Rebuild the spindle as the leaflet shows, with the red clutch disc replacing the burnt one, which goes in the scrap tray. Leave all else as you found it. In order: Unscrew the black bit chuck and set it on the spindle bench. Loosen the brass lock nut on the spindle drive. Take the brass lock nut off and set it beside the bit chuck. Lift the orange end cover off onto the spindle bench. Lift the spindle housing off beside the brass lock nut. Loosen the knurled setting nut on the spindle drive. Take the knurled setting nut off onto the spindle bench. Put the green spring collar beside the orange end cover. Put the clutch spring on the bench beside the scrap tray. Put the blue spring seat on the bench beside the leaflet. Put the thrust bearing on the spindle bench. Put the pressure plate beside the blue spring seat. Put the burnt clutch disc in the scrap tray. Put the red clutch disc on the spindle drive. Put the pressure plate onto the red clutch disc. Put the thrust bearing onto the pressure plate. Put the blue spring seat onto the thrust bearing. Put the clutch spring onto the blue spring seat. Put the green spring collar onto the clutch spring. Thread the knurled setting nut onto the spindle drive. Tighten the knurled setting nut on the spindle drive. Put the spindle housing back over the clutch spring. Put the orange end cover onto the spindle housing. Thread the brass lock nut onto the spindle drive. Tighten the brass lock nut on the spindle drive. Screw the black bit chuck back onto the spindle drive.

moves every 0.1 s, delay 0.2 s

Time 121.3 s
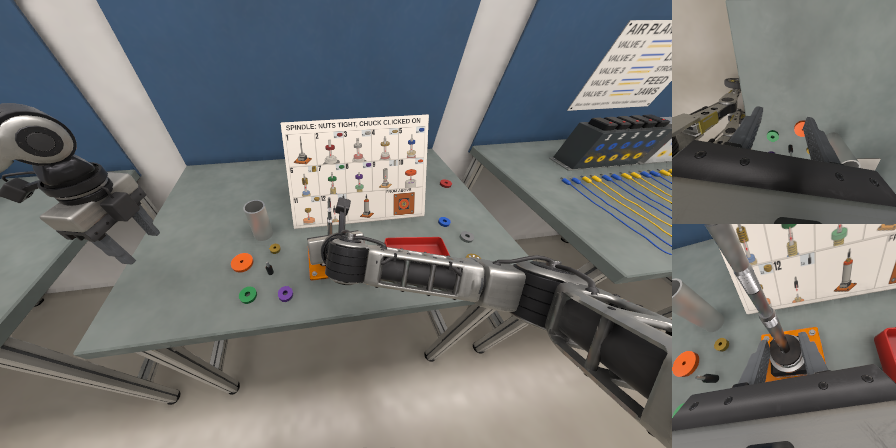C546 R494609340485564575598499520041e573577287 L406586315500600500510500599058e372525252 E500546

R498453499500504500500
R499449499500505500500
R499447499500505500500
R499448499500505500500
R503453500500505500500
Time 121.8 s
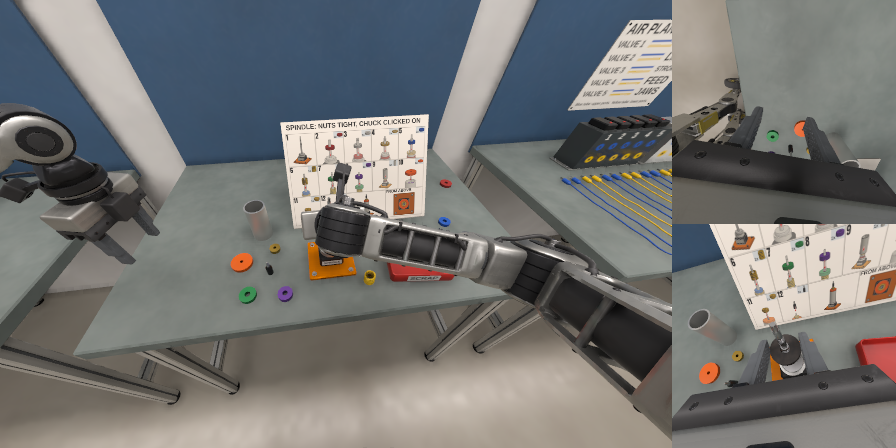C546 R494585340490564576599500513041e568568294 L406586315500600500510500599058e372525252 E500546

R511467500500504500500
R522483499500504500500
R536501499500505500500e526506492
R547515499500506500500e539513483
R550524498500506500500
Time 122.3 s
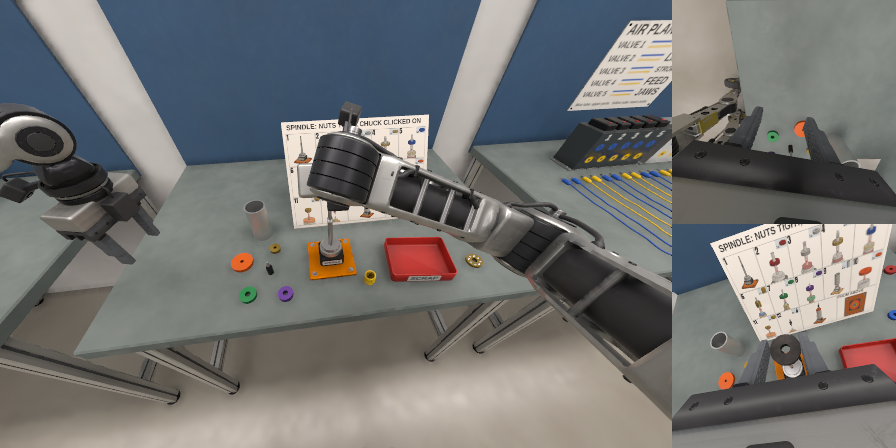C546 R501567340496564577600500505041e571563297 L406586315500600500510500599058e372525252 E500546

R548528498500505500500
R547531497500506500500
R547532497500506500500
R545534498500506499500
R543536499500506499500
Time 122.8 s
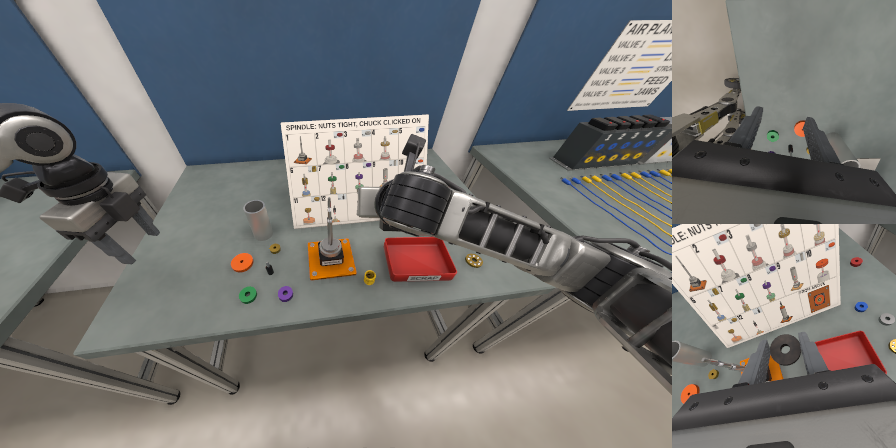C546 R527582338504564577600501494041e595568282 L406586315500600500510500599058e372525252 E500546

R539537498500506500500
R536539498500505500500
R529540499500505500500
R521539500500504500500
R511528500
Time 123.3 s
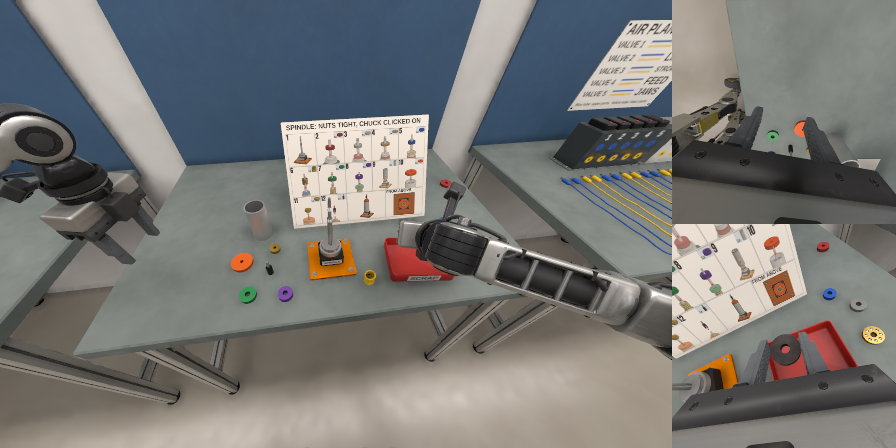C546 R549602338513564576599500484041e608569266 L406586315500600500510500599058e372525252 E500546

R504516499499501500500
R501508499
R500505500
hold
hold
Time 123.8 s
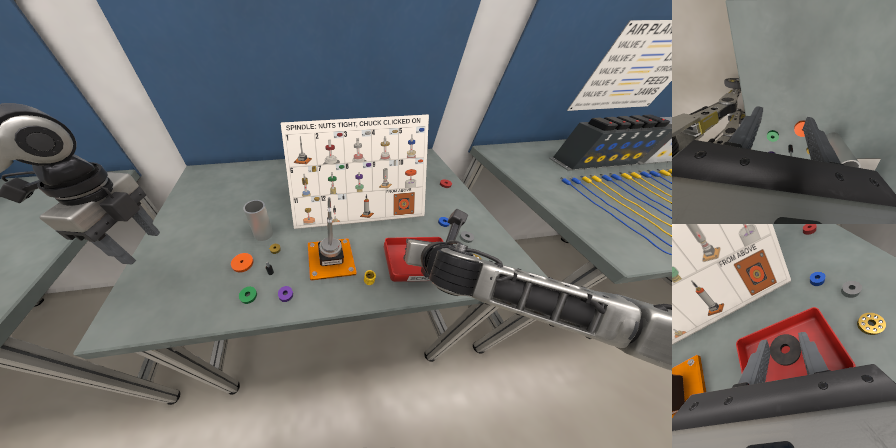C546 R553613337515565575598500480041e608571263 L406586315500600500510500599058e372525252 E500546

hold
hold
R499513502
R499525503501500500500
R500527502
R500522500
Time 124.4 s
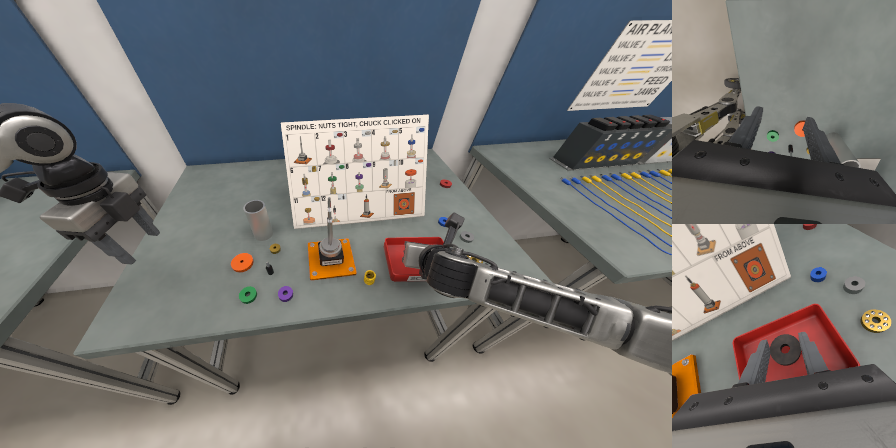C546 R553619338515564575598500480041e607573263 L406586315500600500510500599058e372525252 E500546

R500513499
R500506499500500500519
R501502500
hold
hold
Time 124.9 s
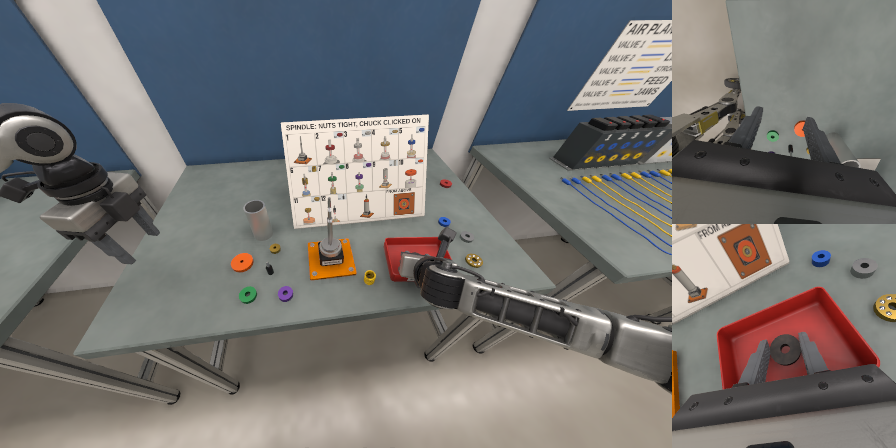C546 R553625338515564575598500480060e606575262 L406586315500600500510500599058e372525252 E500546

hold
hold
R500483500500500500508
R501466502500501500500
R510463510500502500500
R520470519499502500500
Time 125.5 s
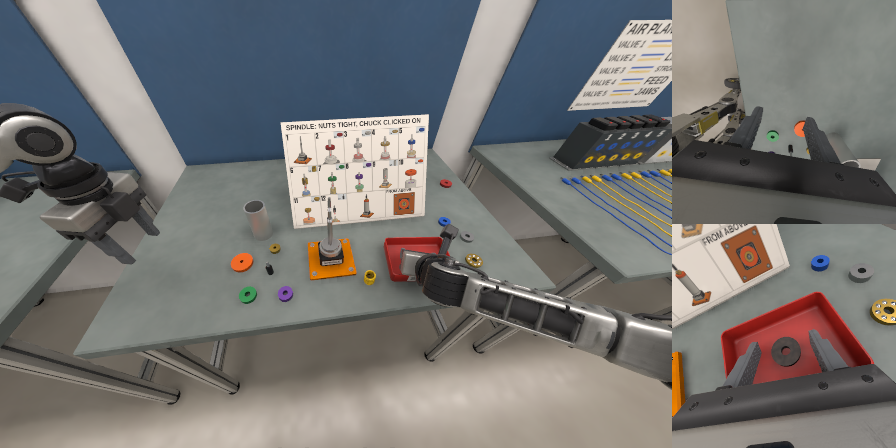C546 R553618338515564575598500480068e607573263 L406586315500600500510500599058e372525252 E500546

R531479529500502500500
R537488535500502500500
R540494537500502500500
R540496538500503500500
R540499538500503500500
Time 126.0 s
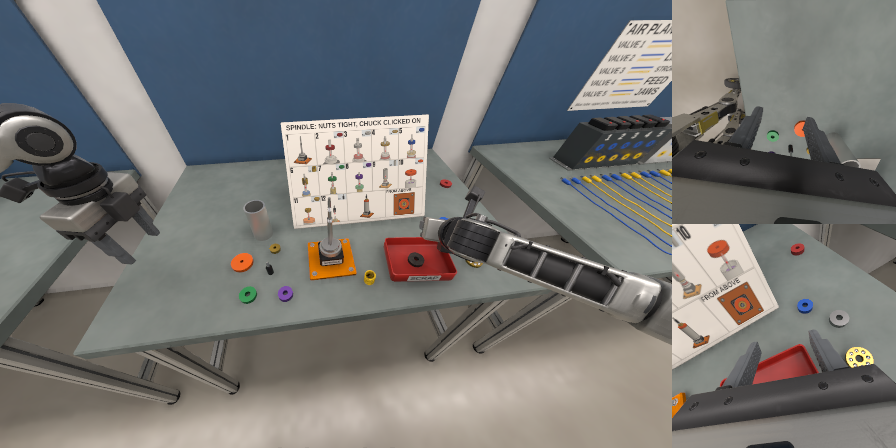C546 R569608354518564574597500476068e612564264 L406586315500600500510500599058e372525252 E500546

R540502538500502500500
R540504538500502500500
R539505539500502500500
R537508539500502500500
R534511537500502500500
